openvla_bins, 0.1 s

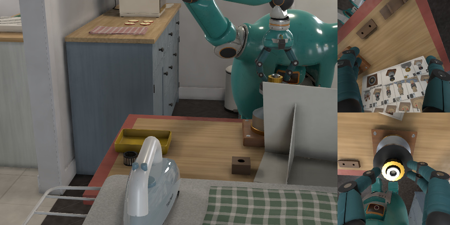R 328 -112 1437, 0 94 35, -100 0 2, 52, tips 0 -35 145, 12 34 147, -12 34 147. L 631 -108 1375, 0 94 35, 70 25 -67, 126, tips 0 75 145, 12 -74 147, -12 -74 147. Camera 610, 0 -94 -35

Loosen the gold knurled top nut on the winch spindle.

128 128 128 128 128 128 93 128 132 128 128 123 128 128 124 128 128 128 128 128 128 128 255 128 128 128 128 128 128 128 128 128
